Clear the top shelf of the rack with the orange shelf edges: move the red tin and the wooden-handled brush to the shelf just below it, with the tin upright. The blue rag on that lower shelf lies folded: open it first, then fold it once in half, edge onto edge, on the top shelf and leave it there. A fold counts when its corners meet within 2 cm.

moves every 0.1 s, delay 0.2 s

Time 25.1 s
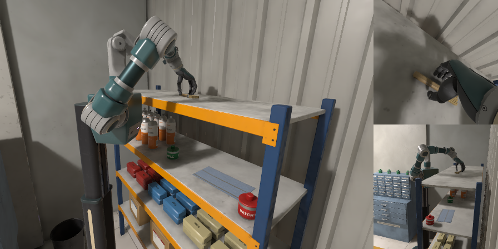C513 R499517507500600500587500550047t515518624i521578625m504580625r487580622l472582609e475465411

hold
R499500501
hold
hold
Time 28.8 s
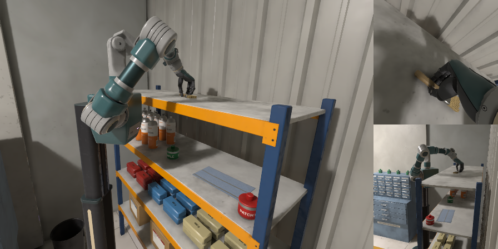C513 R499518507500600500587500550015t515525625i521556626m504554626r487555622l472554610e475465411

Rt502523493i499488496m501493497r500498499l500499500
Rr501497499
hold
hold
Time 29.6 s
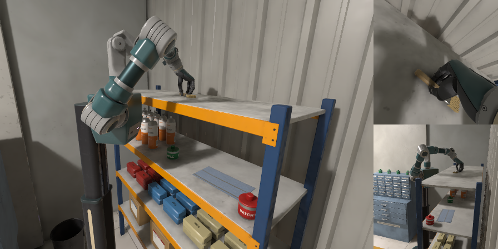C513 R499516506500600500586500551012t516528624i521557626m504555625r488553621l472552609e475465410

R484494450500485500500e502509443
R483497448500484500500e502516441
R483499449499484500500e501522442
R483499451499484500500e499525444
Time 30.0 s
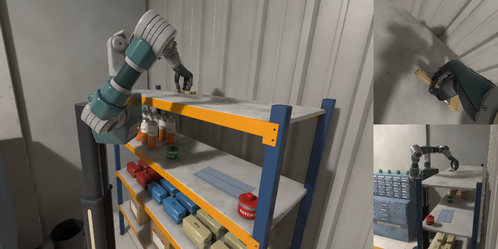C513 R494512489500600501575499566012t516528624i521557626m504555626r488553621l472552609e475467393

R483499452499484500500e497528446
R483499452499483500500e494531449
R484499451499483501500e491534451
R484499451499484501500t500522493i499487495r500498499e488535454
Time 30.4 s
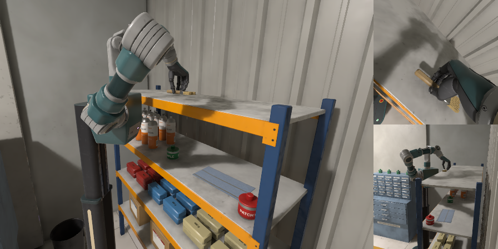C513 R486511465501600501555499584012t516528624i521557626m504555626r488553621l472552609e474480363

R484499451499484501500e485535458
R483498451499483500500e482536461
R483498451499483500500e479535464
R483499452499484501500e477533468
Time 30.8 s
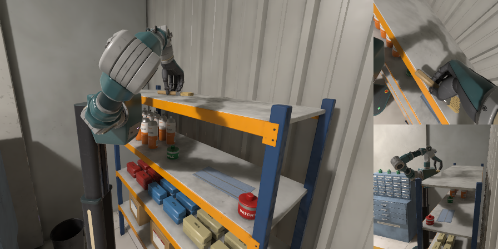C513 R480511443501600501534499594012t515528624i520557626m504555626r488553621l472552609e468495345

R484498454499484501500e476530473
R486498458499485501500e476527477
R489498467499489500500
R492499478499492500500
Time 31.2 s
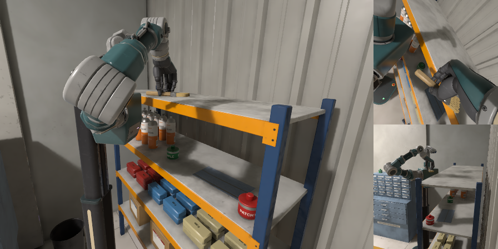C513 R474511423501600501512499599012t515528624i520557626m504555626r488553621l472552609e458507333

R496499490
hold
R499499502
hold
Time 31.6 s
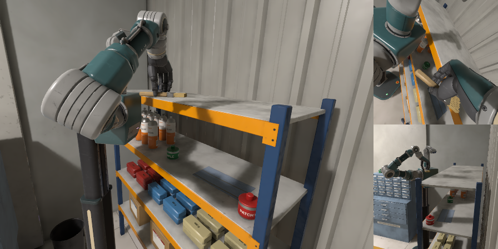C513 R472511416501600500505500600012t515528624i520557626m504555626r488553621l472552609e455510331

hold
hold
hold
R498499502t499522493r500499500
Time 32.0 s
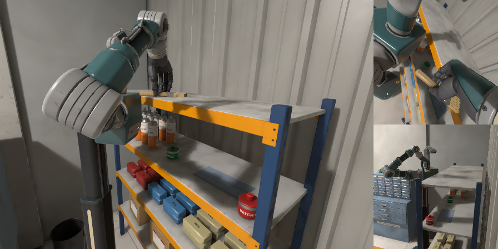C513 R472511416500600500505500600012t515528624i520557626m504555626r488553621l472552609e455510331

hold
hold
hold
R499500502r500497499
R499503502e498505499
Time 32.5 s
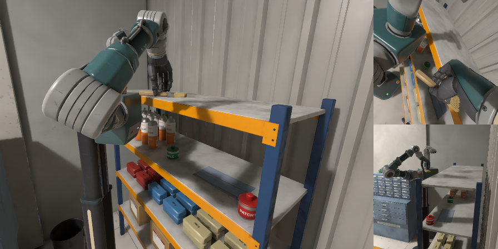C513 R472510416500600500505500600012t515528624i520557626m504555626r488554622l472552609e455510331

R499508502e498510499
R499512501e498515499
R499515501e498518499
R499519502e498521499
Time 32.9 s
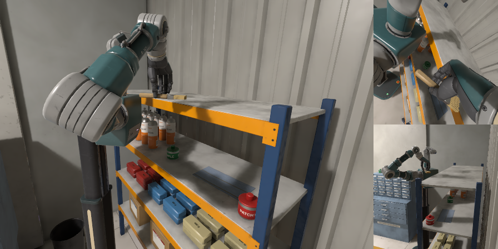C513 R472514416500600500505500600012t515528624i520557626m504555626r487553622l472552609e455513331

R499522502e498524499
R499526502e498527498
R499529502e497529497
R498527501e497527497
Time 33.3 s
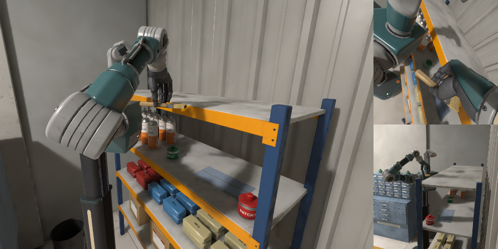C513 R472522416500600500505500600012t515528624i520557626m504555626r487553622l472552609e455520331

R498520501e498522498
R499516502e498519499
R499520502e497522499
R499523502e498525499
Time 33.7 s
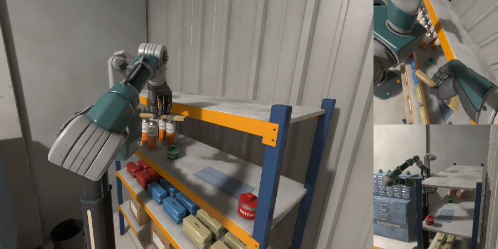C513 R472533416500600500505500600012t515528624i520557626m504555626r487553622l472552609e454532330

R499523501e498525499
R499522501e498524499
R499521502e498523499
R499521502e499524499
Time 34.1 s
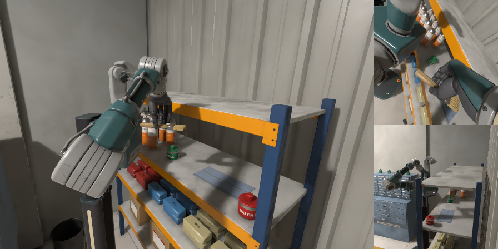C513 R472543416500600500505500600012t515528624i520557626m504555626r487553622l472552609e454542330

R499522502e498525499
R499523501e498525498
R498522501e498523498
R498518502e498520499
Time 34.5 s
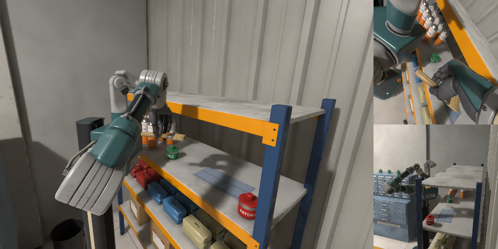C513 R472551416500600500505500600012t515528624i520557626m504555626r487553622l472552609e454549330

R499519502e498521499
R499519502e498522499
R499521501e498523499
R499521501e498523499
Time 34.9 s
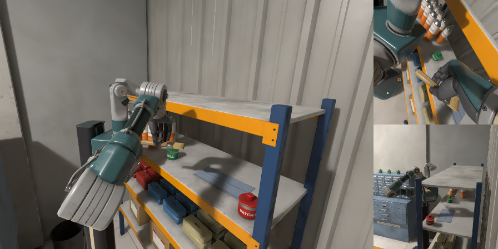C513 R472561416500600500505500600012t515528624i520557626m504555626r487553622l472552609e454560330

R499522501e498524499
R499522502e498524499
R499522502e499524499
R499521502e499523499
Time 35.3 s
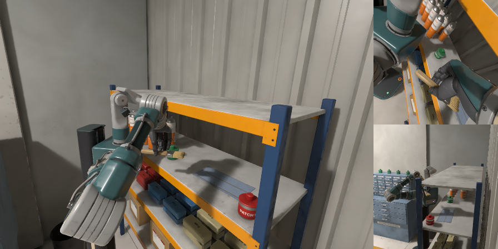C513 R472569416500600500505500600012t515528624i520557626m504555626r487553622l472552609e454567330

R499521501t499521493r501496498e498523499
R499522501e498524499
R499521501e498524499
R499519502e500522500
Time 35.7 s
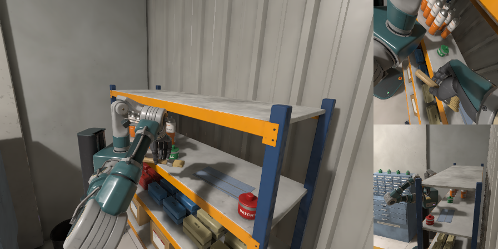C513 R472580416500600500505500600012t515528624i520557626m504555626r487553622l472552609e454579330

R499515502e500519500
R499511502r500498499e499514500
R499506501e498509499
hold
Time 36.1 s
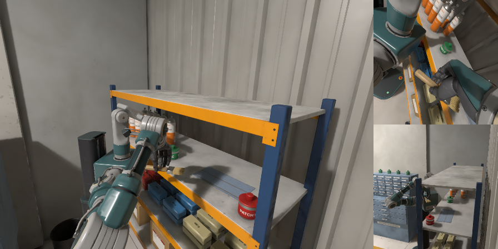C513 R472586416500600500505500600012t515528624i520557626m504555626r488553622l472552609e455585331

hold
R499502503500499500500
R497507510500496500500
R497511520500493500500
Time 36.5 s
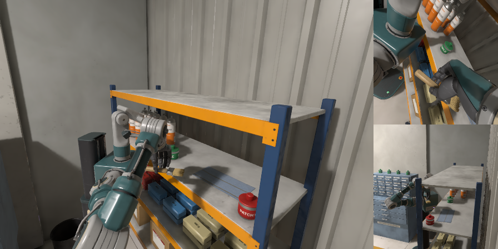C513 R472587416500600500504500600012t514528624i520557626m504555626r487554622l472552609e455587331

R507511532500493500500
R519509541500493500500
R526508546500493500500e540489528
R526507547500493500500e538488531
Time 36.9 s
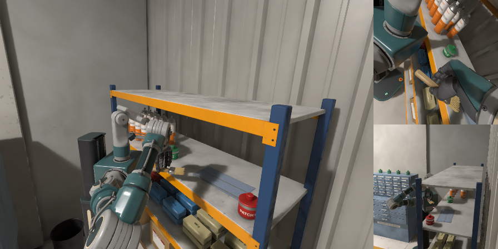C513 R474591426500600500496500600012t514528624i520557626m504555626r487554622l472552609e461586334

R525506546500494499500
R526506546501494499500
R527507547501494500500
R527507547500494500500e531497540
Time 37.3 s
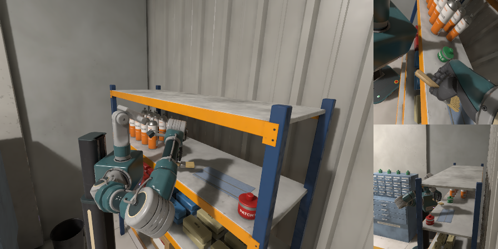C513 R485594445500600500485500599012t514528624i520557626m504555626r487554622l472552609e478581348

R526507547500494499500e527497541
R525507544500494499500e524499541
R521511537501495499500e519504533
R516516528501496499500
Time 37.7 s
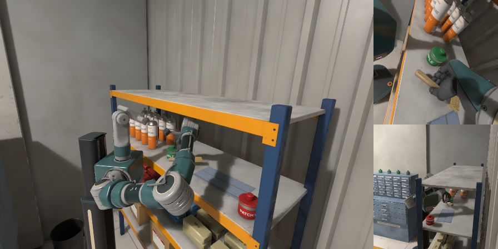C513 R497597465499600500476500597012t514528624i520557626m504555626r487554622l472552609e492579366

R508517515
R503515506
R499509501
hold
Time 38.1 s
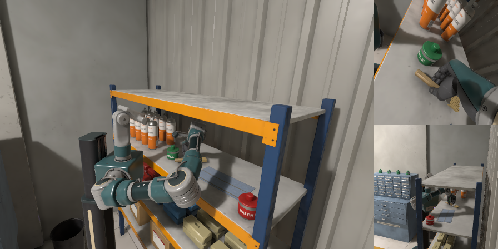C513 R503604475500600500472500596012t514528624i520557626m504555626r487554622l472552609e499583377

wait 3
Rt500516496i501490496m500494497
Rt500505499i500497499m500498499r500499500
Rt500499500i500501500m500501500r500501500l500501500
Ri499502500m500502500r500502500l500502500
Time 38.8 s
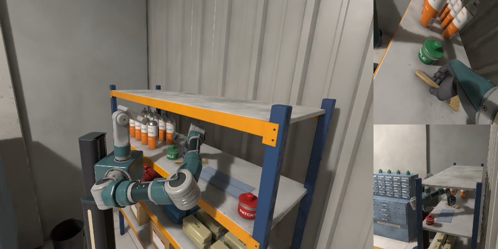C513 R503605474500600500472499596013t514528624i520557626m504555626r487554622l472552609e499583377

Rt500499500i499502500m500502500r500502500l500503500
Rt500498500i499503500m500503500r500503500l500503500
Rt500495500i500507500m500507500r500507500l500506500
Rt500492500i501513500m500512500r500513500l500514500
